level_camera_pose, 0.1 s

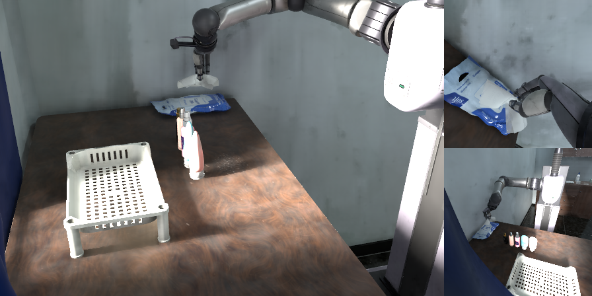R -63 437 1282, 0 100 -1, -11 1 99, 0, tips 13 36 103, 17 48 104, 3 48 104, -10 45 103. Camera 1325, 0 46 89, 100 0 0
R484609570500600499489501599000t500500500i500500500m500500500r500500500

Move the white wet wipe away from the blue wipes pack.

R485609569500600499486501599000t501507497i500494498m500499500
